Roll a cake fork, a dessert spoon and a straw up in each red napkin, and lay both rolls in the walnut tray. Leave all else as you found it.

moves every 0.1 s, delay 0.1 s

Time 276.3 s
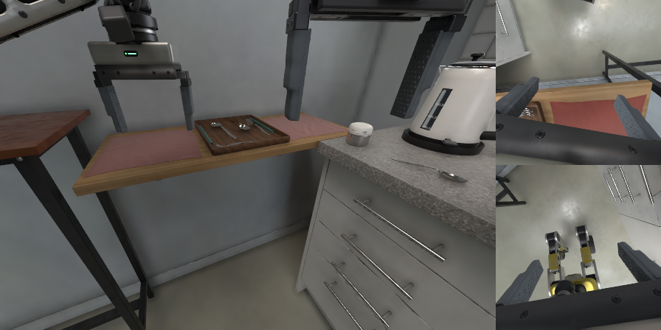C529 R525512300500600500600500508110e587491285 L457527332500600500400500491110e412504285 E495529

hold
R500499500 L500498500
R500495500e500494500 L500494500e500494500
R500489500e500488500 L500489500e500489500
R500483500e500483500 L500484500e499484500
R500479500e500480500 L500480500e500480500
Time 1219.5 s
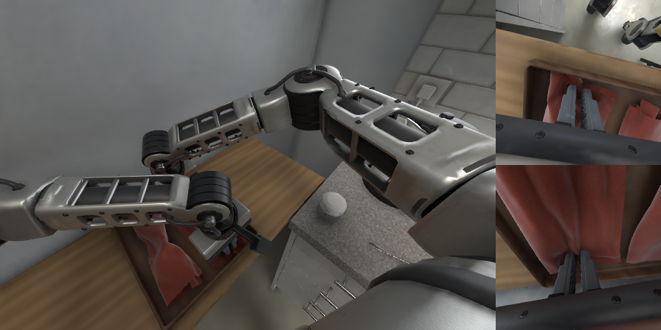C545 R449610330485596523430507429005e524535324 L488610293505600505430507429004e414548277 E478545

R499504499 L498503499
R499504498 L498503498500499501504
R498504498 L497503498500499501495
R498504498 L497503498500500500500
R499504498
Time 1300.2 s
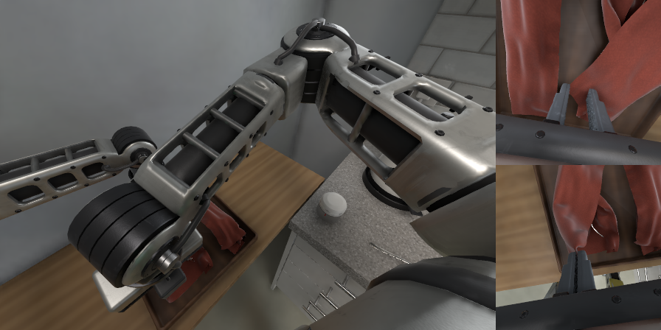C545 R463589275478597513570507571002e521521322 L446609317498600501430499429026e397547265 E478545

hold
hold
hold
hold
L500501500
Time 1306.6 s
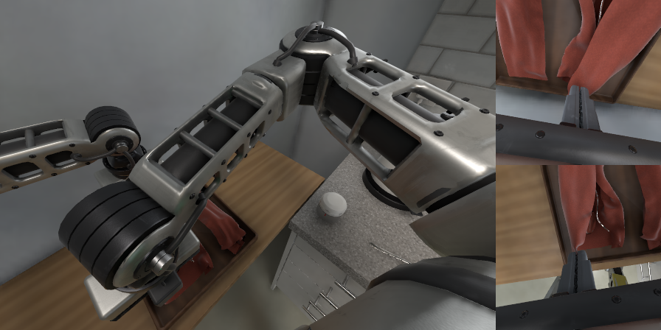C545 R463588271478597507569511571002e520522322 L434594315479597510431493428002e392537262 E478545

R498500495 L489494496501501503500
R499500497499500500500 L492496497501501503500
R500500498 L494497498501500502500
R500500499 L497498499
hold
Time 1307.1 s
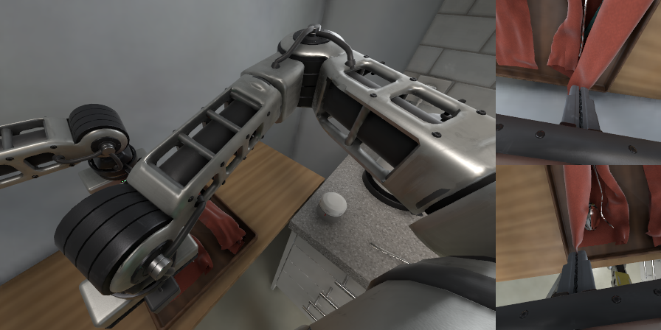C545 R462588269477597506569512571002e519522322 L430592314476596512430491429002e390535260 E478545

hold
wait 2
R499500499 L498499499
R497501497499500500500 L496497497500500501500
R496501494499500501500 L494495495
R495501492499500501500 L492495493500500501500
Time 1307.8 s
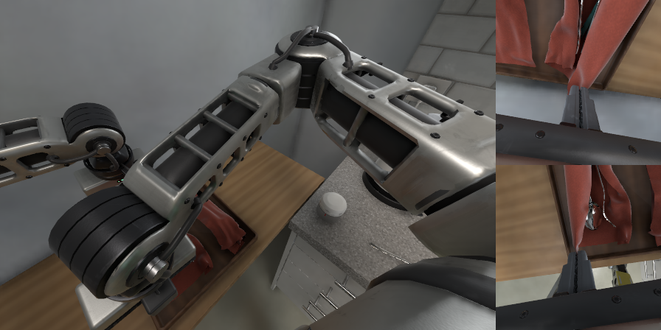C545 R461588268477597505569513571002e518523321 L429591313475596512430491429002e388535259 E478545

R494500491498500501500 L491496491500500502500
R492500491 L490496490500500502500
R492501491498500501500 L490497492500500502500
R492502491498500501500 L490498493500500502500
R492503492498500501500 L490500493499500502500
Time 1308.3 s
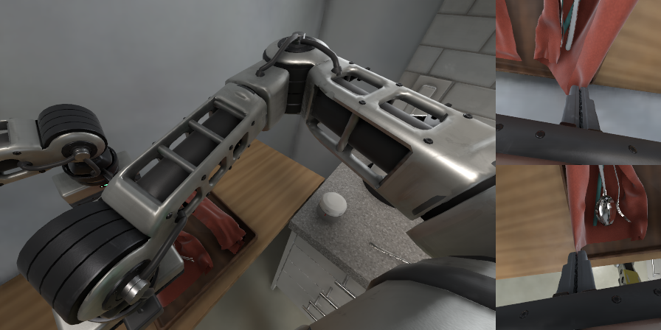C545 R457589263475597502569516570002e514524319 L424589308472595512431489429002e385533254 E478545

R492505492498500501500 L490501492499500502500
R493507492498500501500 L490503491500500502500
R494507492498500501500 L490505491500500502500
R494508493498500501500 L489507491
R493508493 L489508492499500501500
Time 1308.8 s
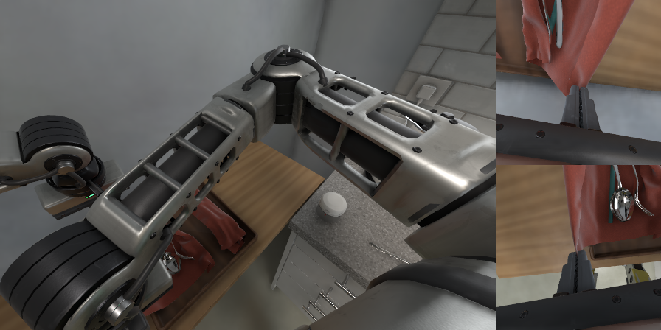C545 R453592259474597498569520570002e510528317 L418591304469594512431486429002e382534249 E478545

R493508493499499501500 L490508492
R494508493498499501500 L492508492499500502500
R494509494 L493509492
R494509494499500501500 L493509493
R494509494499500501500 L493510493
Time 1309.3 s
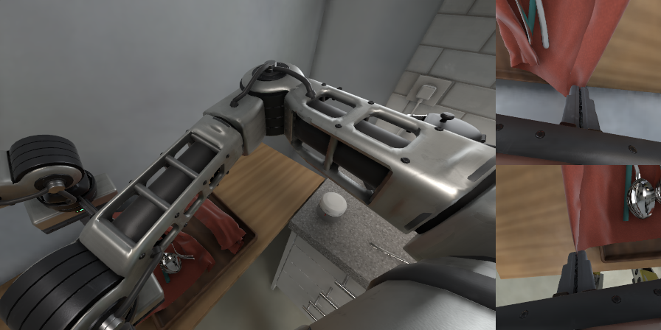C545 R450597255473596496568522570002e507532315 L414596299467594511431484429002e379536244 E478545

R495509495 L494511493
R496509495499500500500 L495510494499500501500
R496508496498500501500 L496509495
R497506498 L497507496
R499505499 L498505497
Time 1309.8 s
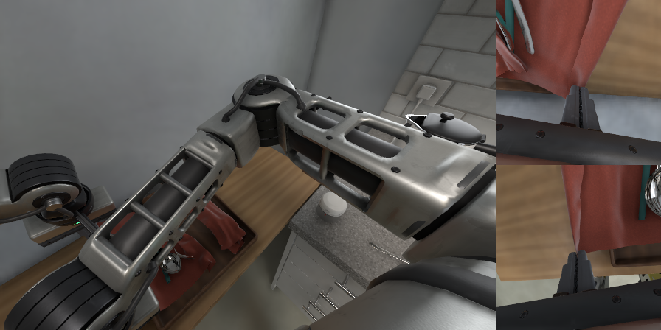C545 R447602253472596494568525569002e505535314 L411601296466594510431483429002e378538242 E478545

hold
hold
hold
R499500499 L499500499501500499500
R498501499499500499500 L498501498501500498500
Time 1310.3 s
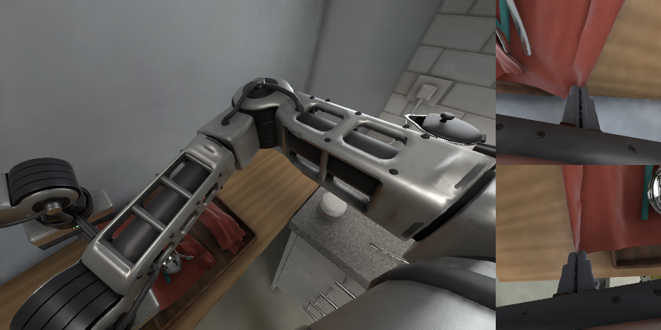C545 R447602253472596494568525569002e505535313 L411601296467594510431483429002e378538240 E478545

R498503498498500499500 L496501497502500497500
R498504498498499499500 L495501496503500496500
R498505498498499499500 L495502495504500494500
R498506498497500499500 L495502495504500494500
R498506499497500499500 L495504495505500494500
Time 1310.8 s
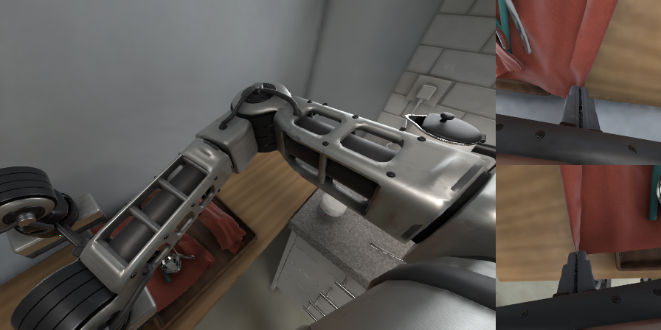C545 R446605252474596490568526569002e505538313 L408602293475595516430493429002e375538232 E478545

R498506499 L496506495505500495500
R498507498499499500500 L497507495505500495500
R498507499499499500500 L497507496505500496500
R498505500499500500500 L498505497504500497500
R499502500499500500500 L499504498502500498500
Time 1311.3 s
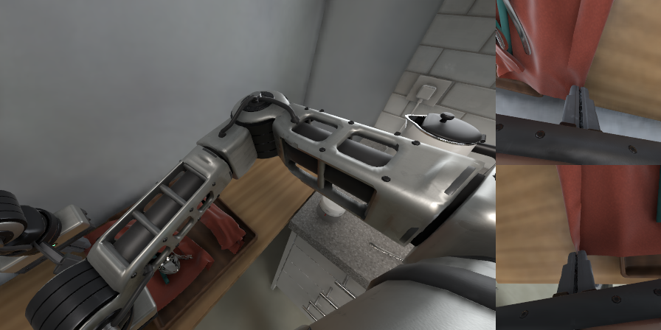C545 R445608252475596487567527569002e504540313 L407606291483595524430506429002e373539222 E478545

R500501499
hold
hold
hold
R500501500 L500502501
R499501500500500500514 L500505501500500500514
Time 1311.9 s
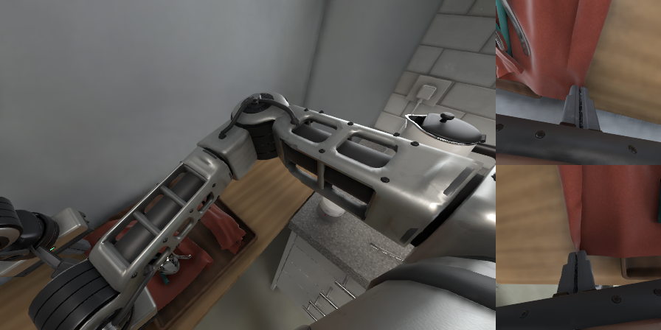C545 R445608251475596486567528569002e504540313 L406606291483595525430507429002e373539221 E478545

R499501501500500500507 L501505500500500499507
R500501500500500500509 L501503500500500499506
L500502500
hold
hold
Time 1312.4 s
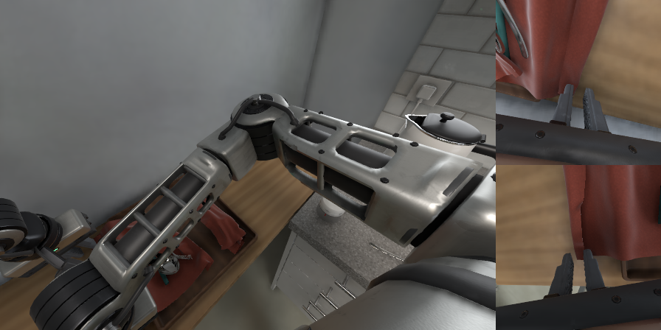C545 R445609251475596487567527569016e504541313 L407608291484596525430507429016e373540221 E478545

R500499500 L500499500
R500498500 L500498499
R500497500 L500497499
hold
L499499500
hold
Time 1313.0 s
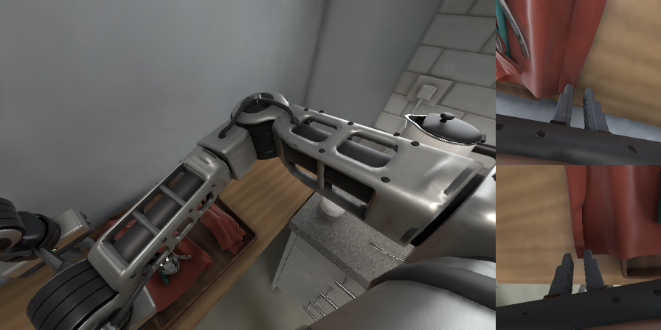C545 R445608251475596487567527569016e504540313 L407607291484596525430507429016e373539221 E478545

hold
R501495501 L501496500
R502489502500500499500 L501492500
R504485504502500498500 L500488500499501501500
R507483506504500498504 L500485500498501501503
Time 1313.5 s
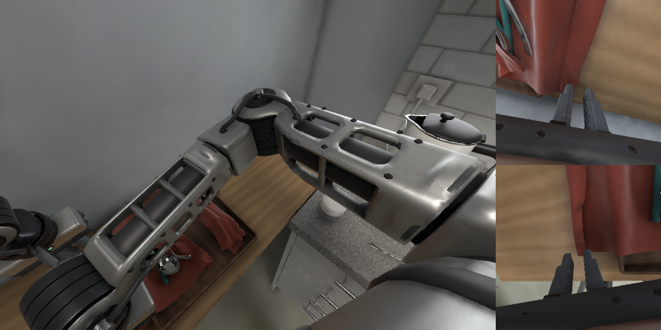C545 R446604252476596488568526569016e505537313 L406604291484596524430506429016e373538221 E478545

R511483511506501498500 L504484501496500500500
R516486517507501497503 L508485503495500500504
R519490520507501497500 L511487506495500500500
R519493520507500497500 L513490508496500499500
R515495517506500497500 L511493508497500499500
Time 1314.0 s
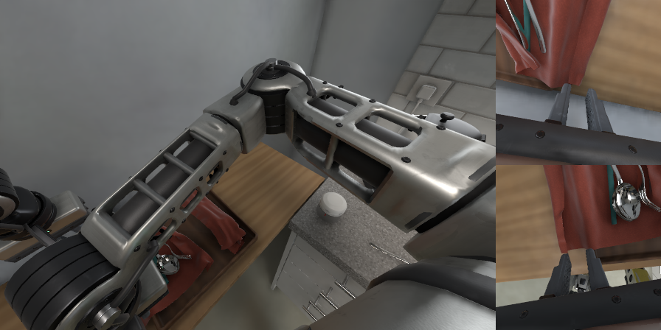C545 R454597261480598500569514571023e509529317 L411596293484597517430501429023e374536228 E478545

R511497513504500498500 L508495506497500500500
R506499507
L501499501
hold
hold
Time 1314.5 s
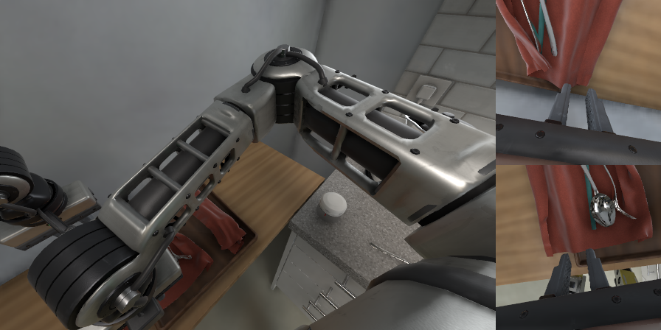C545 R457596264482598503569510571023e511527318 L413595295484598515430499429023e375536232 E478545

R502500503 L497500496501502499500
R505499506501499499500 L493501490501504499500
R508498511501498499500 L489501483501507499500
R510498515502498499500 L486502478502510498500
R510498518502497499500 L486502475502512498500
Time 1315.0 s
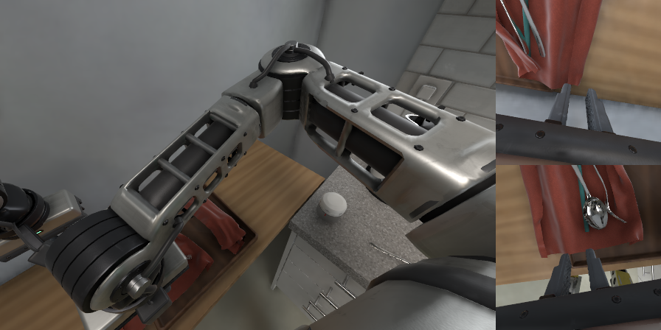C545 R460596269483598505568508573023e515526320 L409595288488598518423503436023e372535220 E478545

R508498518502496498500 L487501474502514498500
R504499516502496498500 L491500480501514499500
R499500514501496498500 L495499486501514500500
R496500514500496497500 L498500489501514500500
R494500515500496497500 L499501490500514500500
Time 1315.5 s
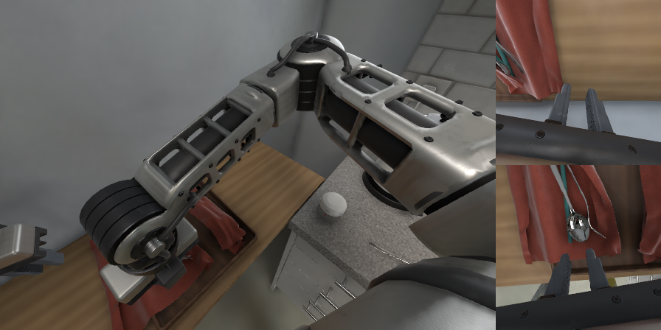C545 R462595278486599506562504578023e521524322 L404596278495597523409505459023e372534202 E478545

R492501515500496497500 L499502491500514500500
R490502516500496497500 L499503491500514500500
R488502517500496497500 L500503492501514501500
R486502517500496497500 L501502493501513501500
R485503517499496498500 L501502495500512500500
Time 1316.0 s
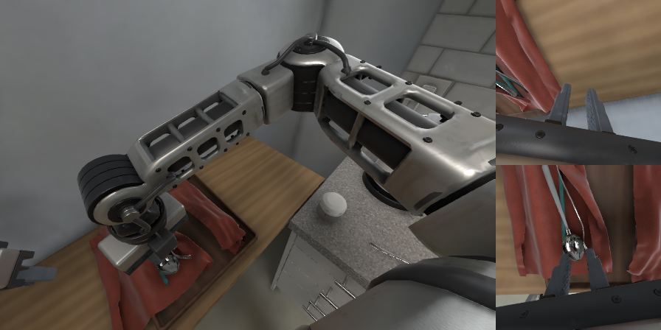C545 R456596287492600504556501583023e520525322 L404597273501597525401504485023e374533195 E478545

R486504515499496498500 L501502496500511500500
R489503512 L501502498500509500500
R492502508501498499500 L501502498500506500500
R496501505
R499500502500500500500
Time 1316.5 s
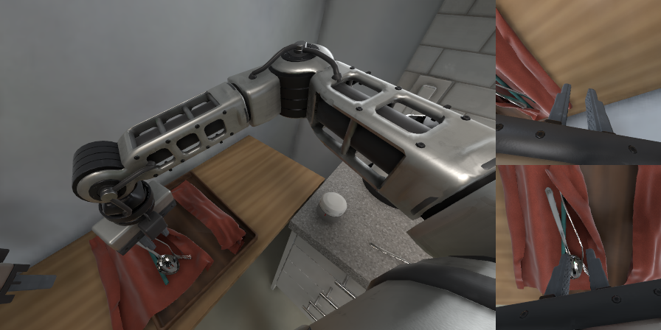C545 R451597292494600504552500585023e517527321 L405598272504597525400505499023e374533193 E478545

hold
hold
R502499501 L502499501500498500500
R505498503 L504499503499496500500
R511496506500501501500 L507499505499493500500
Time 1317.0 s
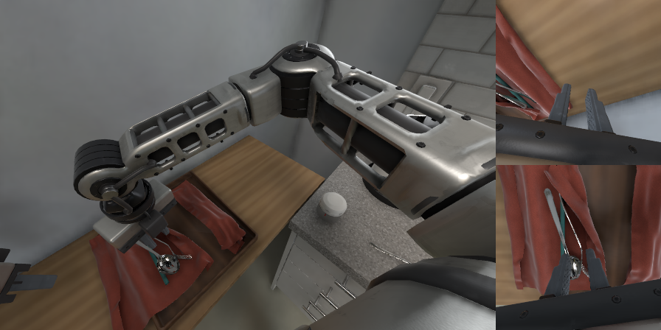C545 R452597293494600504552500585023e518526322 L406597273503597524400505496023e374533195 E478545

R515495508500502501500 L510498507498489500503
R518494509500502502500 L513497508498487500500
R519495510500502502500 L514497509498486500494e496499526
R520496510500502501500 L514498510498486499500
R521497510500503501500 L513499510498486499500
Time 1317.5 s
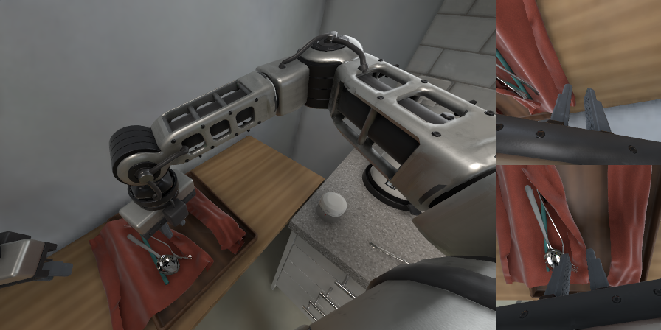C545 R461594298491600504556502583023e530524326 L412596277498598521404505472020e372534207 E478545

R520498508500503502500 L514500510497486499500
R519498506 L515500510497486500497
R519499505500502501500 L515500510498485500500
R518500504500502501500 L515500511498485499500
R519500504500502501500e520497501 L517500511497486499500
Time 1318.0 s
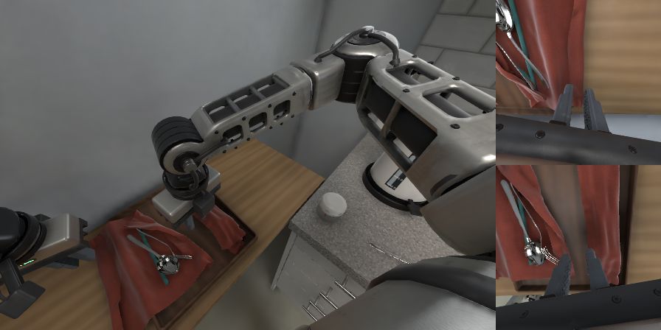C545 R472594301488599504559503581023e543524328 L420596283495599515416504446017e373536223 E478545

R520499504500502501500e521495500 L517500510497486498500
R520499502500502502500 L517501510497486498500
R519499501500503502500 L518504510497486498503
R519500501500503502500 L519506510497486497500
R520502500499504502500 L518506510497486497495e510502524
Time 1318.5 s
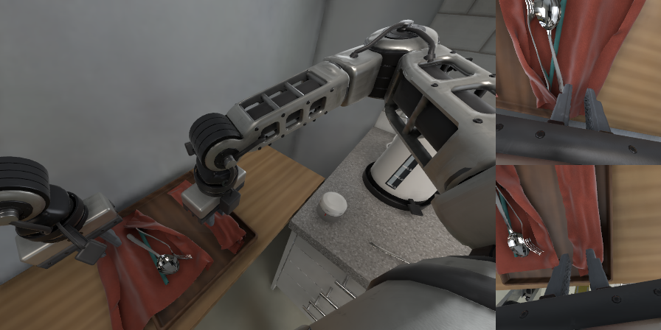C545 R483593303485599505563506578023e555522328 L430597288495600508433503426020e377538238 E478545

R520504498499504502500 L519507511497487498500
R519504497499504502500 L521508512497487498500
R518504497499505502500 L521508511497487497500
R516504497499504502500 L518506510498489498500
R513503498499503501500 L514505508498492498500
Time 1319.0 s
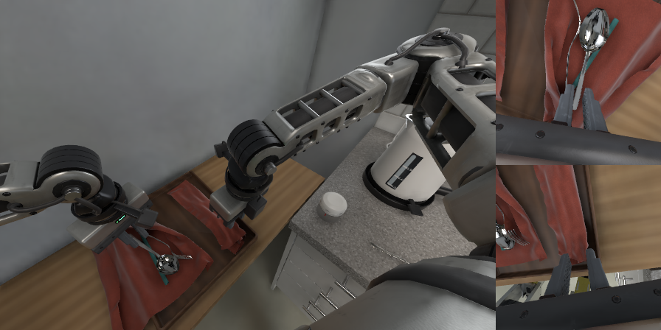C545 R493595301481598505568510572023e568525326 L441601294498600501453500412014e384541251 E478545

R509501499 L509504506499494499500
R504501499500501500500 L504502503500497499503
L501501501
R500500500 L500500500500500500496
hold
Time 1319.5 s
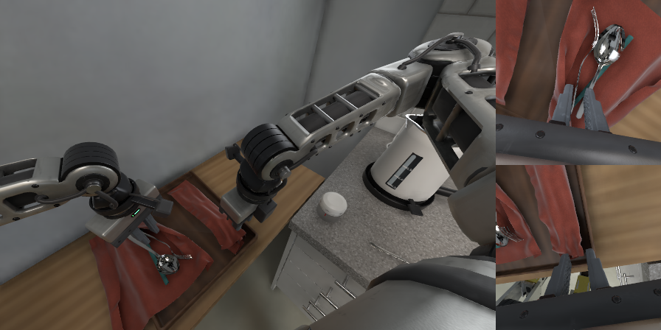C545 R495595301481598505570510571023e571525325 L443602296500600500458500409014e385542253 E478545

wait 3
L500501500
L500503501
L500505501500500500503
L500506501
L500506501
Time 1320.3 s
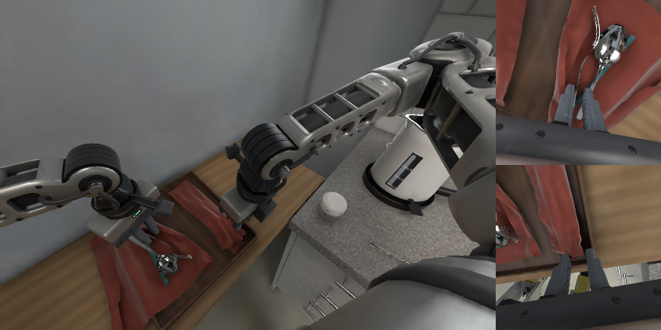C545 R495595301481598505570510571023e571525325 L443604296500600500458500409016e386543254 E478545

L500506501500500500496
L500505501
L500505500
L501505500
L501505501
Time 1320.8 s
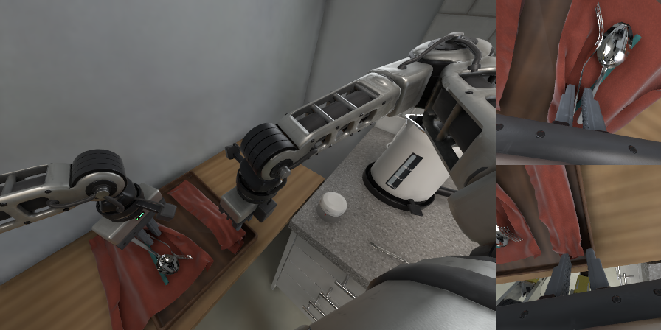C545 R495595301481598505570510571023e571525325 L443607297500600500458500409012e386544254 E478545

L500504501
hold
hold
hold
L500500500500500500488
hold
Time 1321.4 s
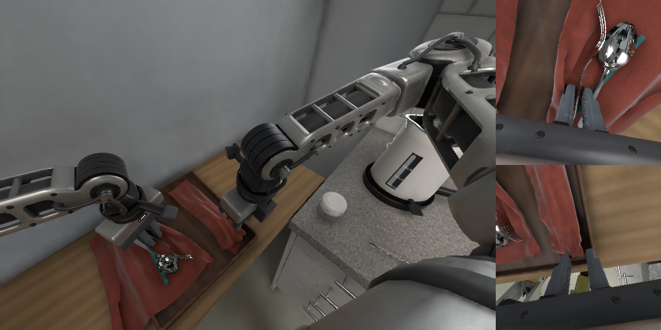C545 R495595301481598505570510571023e571525325 L443608297500600500458500409012e386545254 E478545

hold
hold
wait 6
L500494501501501498500
L500489502503502497500
L500488502505504495500
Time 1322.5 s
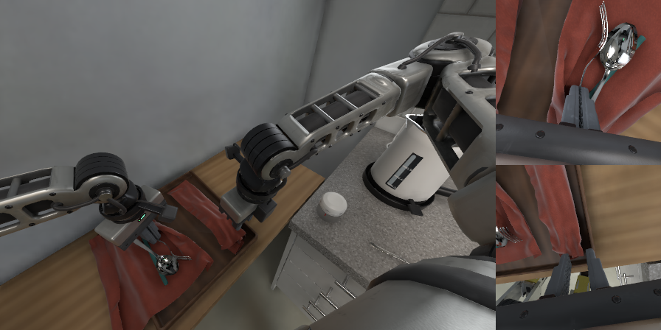C545 R495595301481598505570510571023e571525325 L443607297501600501457502410002e385544253 E478545

L500490502506504494500
L501494501508504493500
L501497501510504492500
L500498500511504491500
L499498499510504492500
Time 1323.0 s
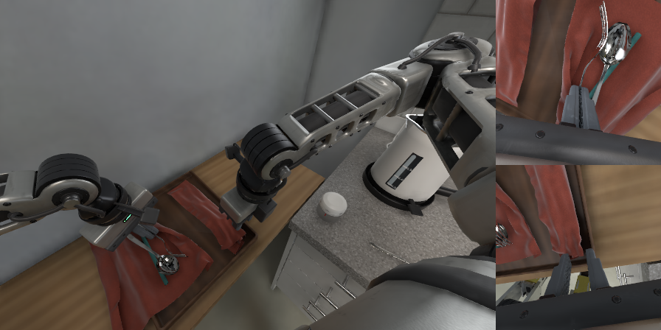C545 R495595301481598505570510571023e571525325 L444603298514598516452521415002e379544242 E478545

L499499498510504492500
L500499498511504491500
L500499498511504491500
L500499499511503492500
L500500499511503492500
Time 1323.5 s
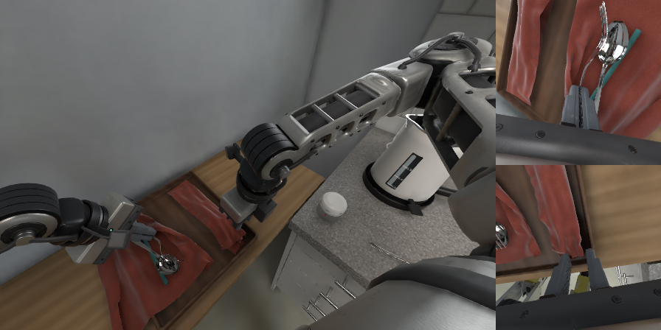C545 R495595301481598505570510571023e571525325 L443602297531589533451545425002e375546227 E478545

L499501499511503492500
L499502499511503492500
L499502500511502493500
L500503500510502493500
L500503499509502493500
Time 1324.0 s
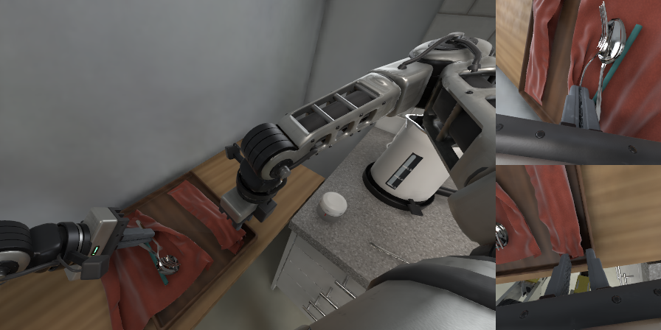C545 R495595301481598505570510571023e571525325 L443603297545575548455566439002e374547215 E478545

L499502499506501495500
L500501499504501497500
hold
hold
hold
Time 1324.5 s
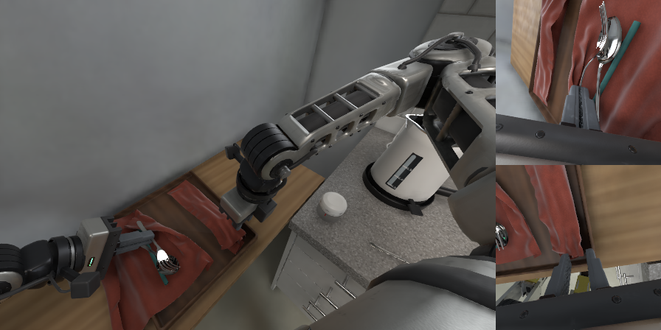C545 R495595301481598505570510571023e571525325 L443604296551568554459574446002e374547212 E478545

L501501500
L502502500
L502503500
L502503500
L502503500
L502502501
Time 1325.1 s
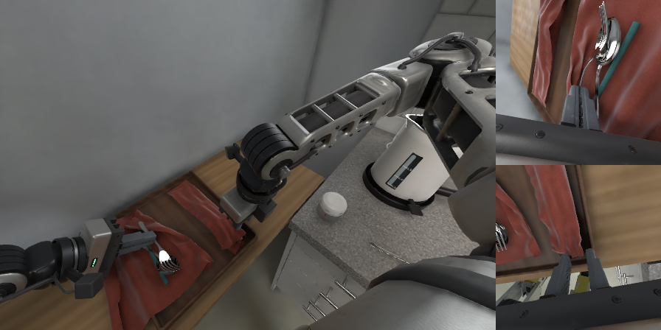C545 R495595301481598505570510571023e571525325 L444605296551568554459574446002e374548212 E478545

hold
L500501500
L500501500500500500514
L500500501500500500507
L501499502
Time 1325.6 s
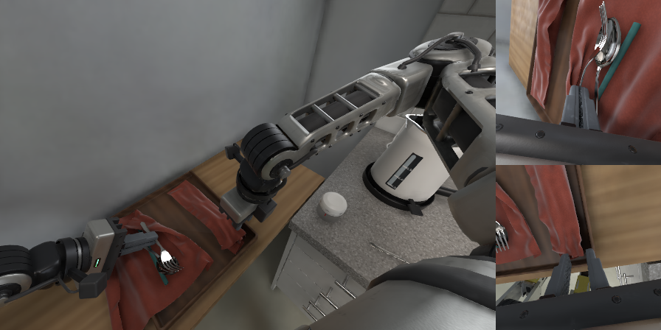C545 R495595301481598505570510571023e571525325 L444606297551568554459574446016e374548213 E478545

L501498502500500500503
hold
L500499500
hold
hold
hold
